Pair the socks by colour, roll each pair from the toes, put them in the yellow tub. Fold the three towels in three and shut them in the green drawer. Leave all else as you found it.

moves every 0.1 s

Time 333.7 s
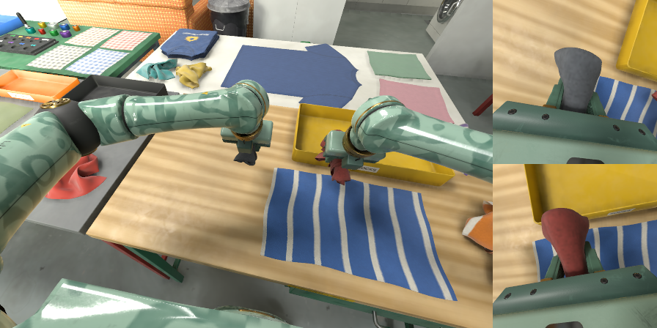C552 R560608338507591540599500483032e614556274 L504608350507591540599500483033e428560317 E510552

B501494499
B500494499
B500493500
B500492500
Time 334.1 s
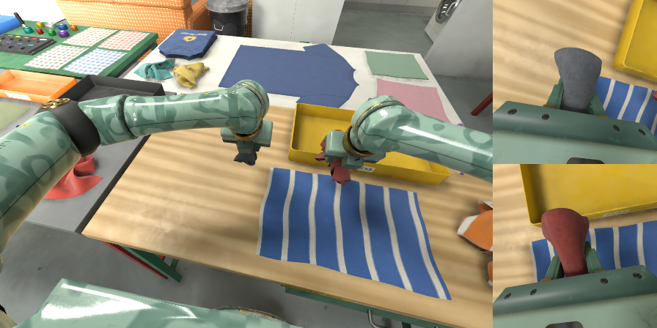C552 R560608338507591540599500483032e614556274 L504608350507591540599500483033e428560317 E510552

B501492500
B501492500
B500491500
B500491500
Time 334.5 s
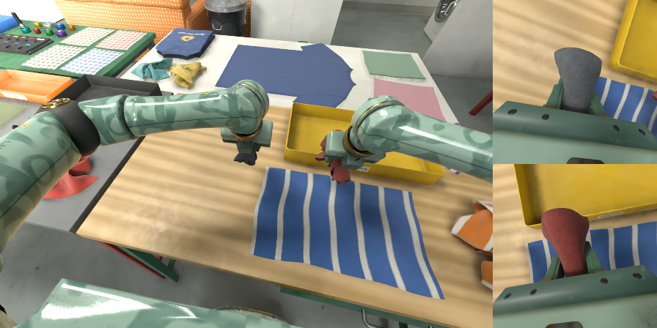C552 R560608338507591540599500483032e615556273 L504608349507591540599500483033e428560317 E510552

B501490500
B501490500
B501490499
B501490499
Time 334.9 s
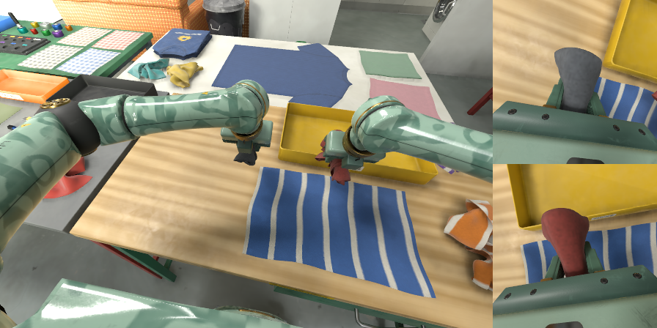C552 R560608338507591540599500483032e615556274 L504608349507591540599500483033e428560317 E510552

B500490500
B500489500
B501489500
B501489500
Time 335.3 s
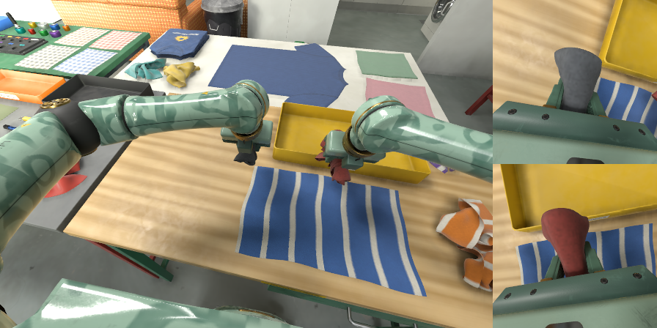C552 R560608338507591540599500483032e615556274 L504608350507591540599500483033e428560317 E510552

B500489500
B500490500
B501490499
B501489499
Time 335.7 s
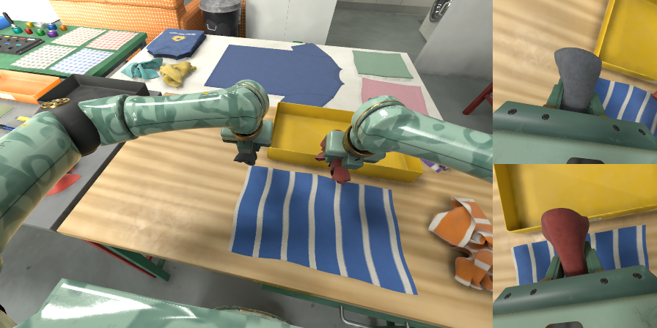C552 R560608338507591540599500483032e614556274 L504608350507591540599500483033e427560317 E510552

B501489500
B501489500
B500490500
B500490500
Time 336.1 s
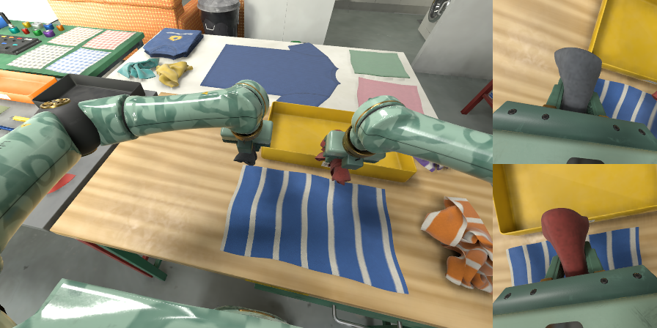C552 R560608338507591540599500483032e614556274 L504608350507591540599500483033e427560317 E510552

B501490499
B501491499
B500491500
B500491500
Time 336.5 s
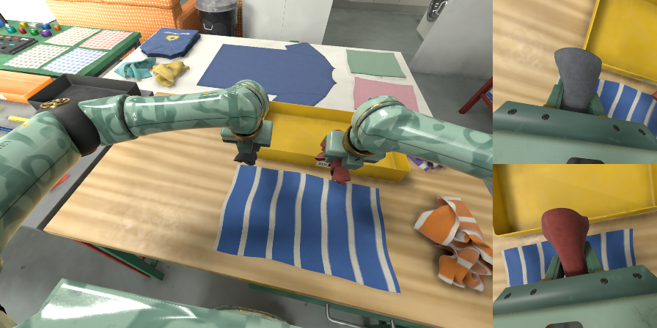C552 R560608338507591540599500483032e614556274 L504608349507591540599500483033e427560317 E510552

B501492500
B501492500
B500492500
B500493500
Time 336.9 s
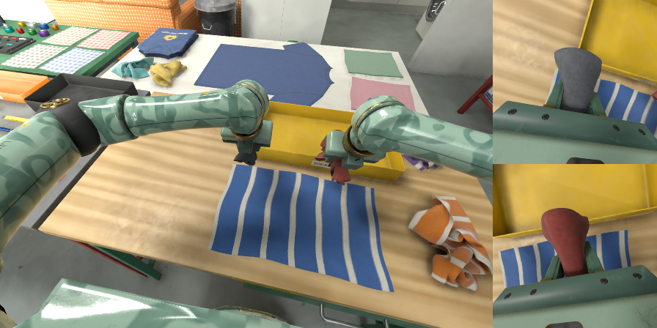C552 R560608338507591540599500483032e614556274 L504608349507591540599500483033e427560317 E510552

B501494500
B501494500
B500494500
B500495499
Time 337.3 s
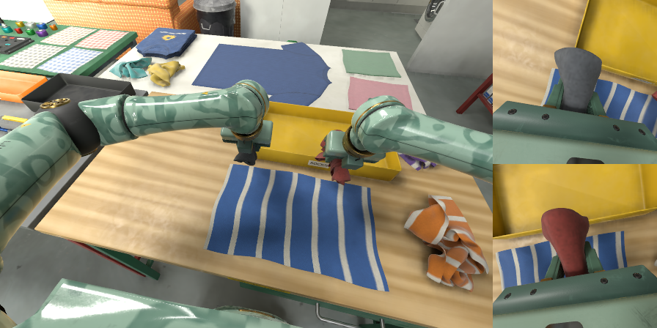C552 R560608338507591540599500483032e614556274 L504608349507591540599500483033e428560317 E510552

B500495499
B500496500
B500497500
B500497500
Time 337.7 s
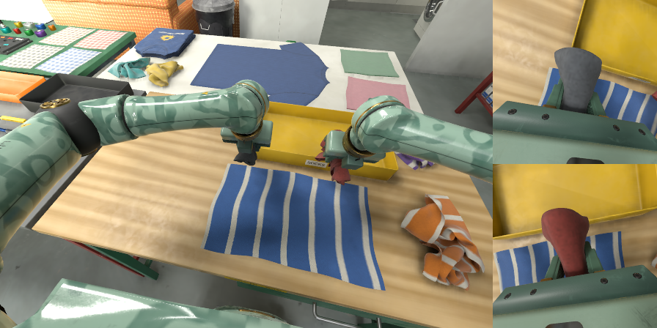C552 R560608338507591540599500483032e615556274 L504608349507591540599500483033e428560317 E510552

hold
B501499500
hold
B500499500
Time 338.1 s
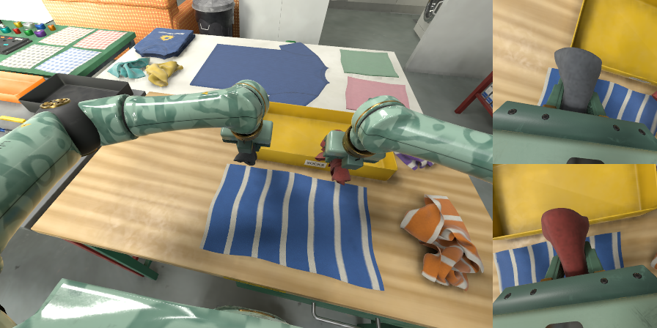C552 R560608338507591540599500483032e615556274 L504608349507591540599500483033e428560317 E510552

hold
B500498500
B500496500
B500494500
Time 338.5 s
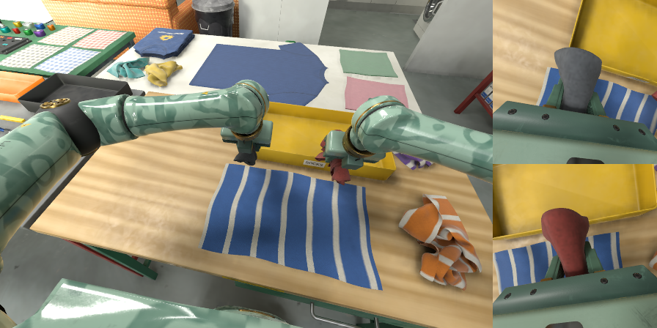C552 R560608338507591540599500483032e615556274 L504608349507591540599500483033e428560317 E510552

B500493500
B501493500
B501492500
B500491500
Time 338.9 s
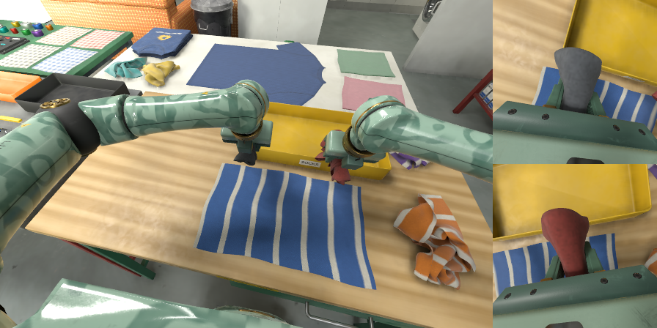C552 R560608338507591540599500483032e614556274 L504608349507591540599500483033e428560317 E510552

B500490500
B501489499
B501490499
B501490500
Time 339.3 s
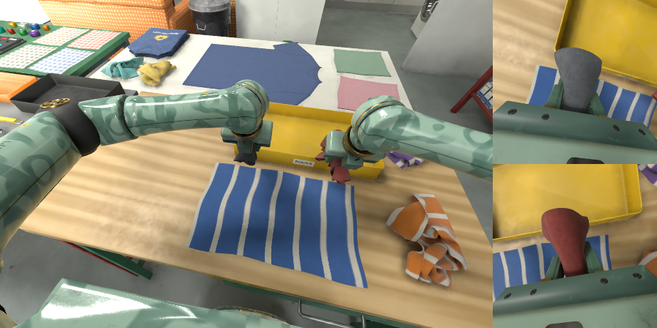C552 R560608338507591540599500483032e614556274 L503608350507591540599500483033e428560317 E510552

B501490500
B500492500
B500493500
B500493500
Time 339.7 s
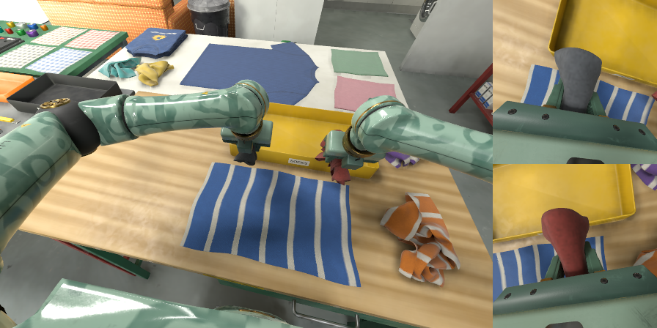C552 R560608338507591540599500483032e614556274 L504608350507591540599500483033e428560317 E510552

B500494500
B501496500
B501497500
hold
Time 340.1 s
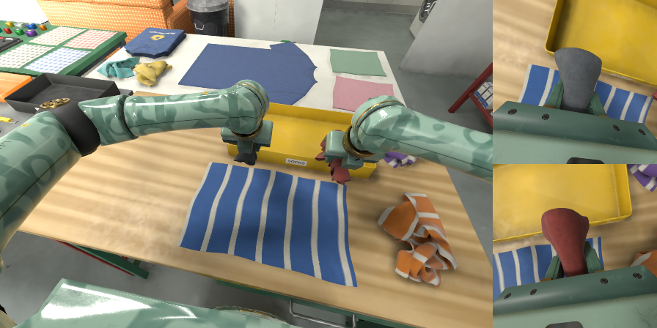C552 R560608338507591540599500483032e615556274 L504608349507591540599500483033e428560317 E510552

B500498500
B500496499
B500494499
B500495500
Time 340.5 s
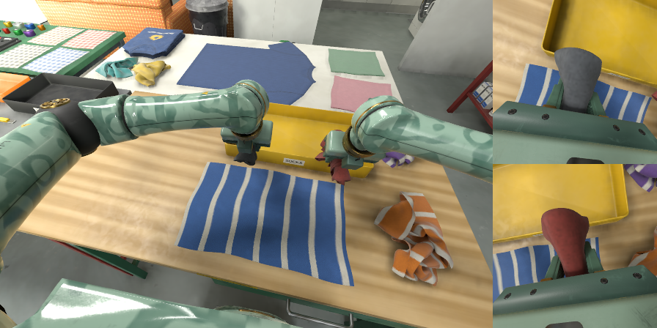C552 R560608338507591540599500483032e614556274 L504608350507591540599500483033e427560317 E510552

hold
hold
hold
hold
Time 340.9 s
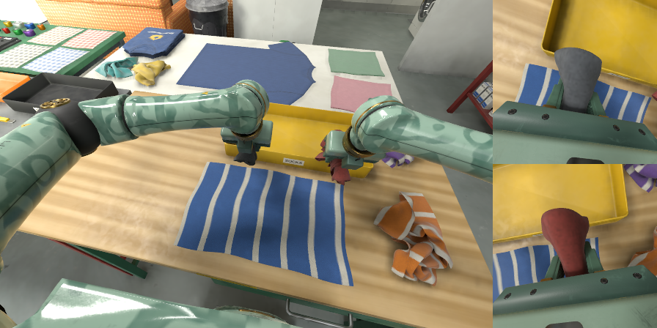C552 R560608338507591540599500483032e615556274 L504608350507591540599500483033e428560317 E510552

hold
hold
R500499501 L500500501
R503499510 L502500510
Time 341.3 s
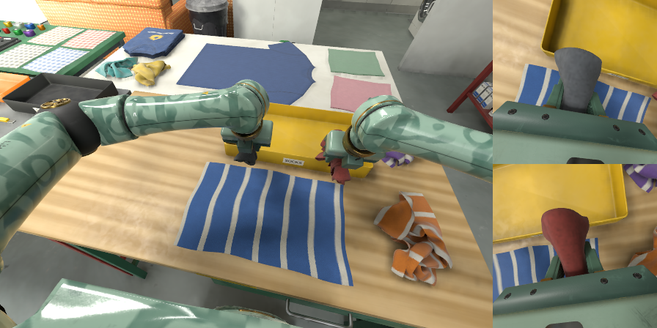C552 R560608339507591540599500483032e615556274 L504608350507591540599500483033e428560317 E510552

R507500521501501500500 L504499520501499500500
R509501528502501500500 L505500526502499500500
R510501532 L506501530502500500500
R510500534502501499500 L506501532502500499500
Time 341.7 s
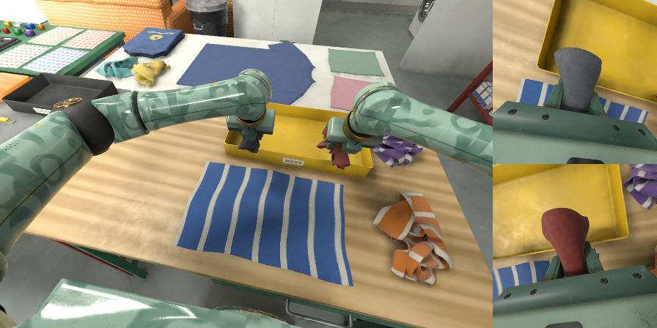C552 R564608352507591542598500482032e611556277 L506608363506591542599501484033e433560317 E510552

R510500535503501499500 L507500533503499499500
R510502534 L507501533
R510502531502500500500 L506502531
R509502528 L505502527502500499500
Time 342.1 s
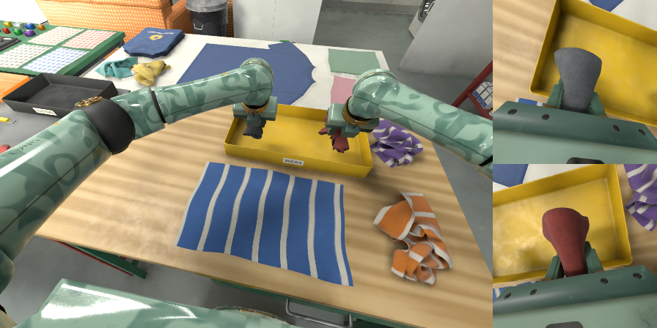C552 R569610366508590544598500481032e605557282 L509610377506590543599500485033e441560318 E510552

R507504524 L504504523
R505509519501501500500 L503510519
R504516516 L502516517501500500500
R504523515 L501522515
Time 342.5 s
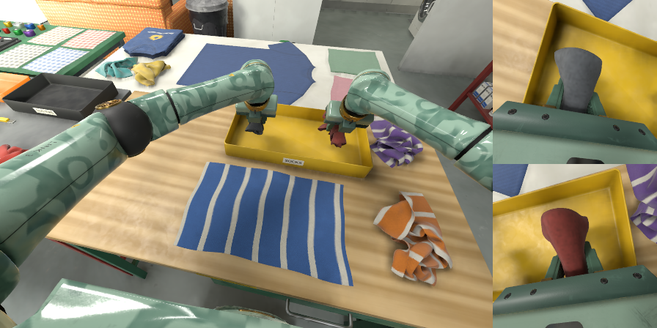C552 R571615375508590544598501480032e599559286 L510615386506589544599500486033e449561317 E510552

R503526512 L500525512
R502524507 L500524507
R501519503 L500520503
R501516501 L500517501
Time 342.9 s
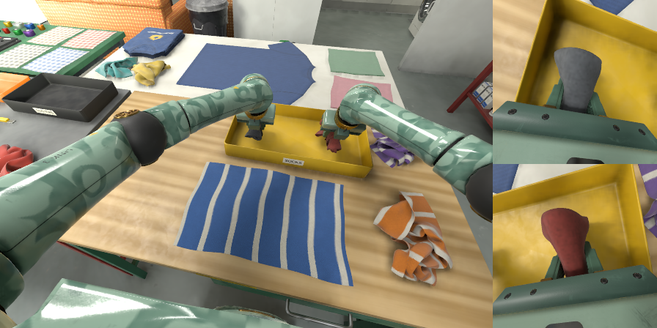C552 R572625378508589544598501480032e593564287 L511625389506589545599500485033e454564315 E510552

R502515499 L500516499
R502513499 L501514499
R502513499 L501512499
R502512499 L501511499
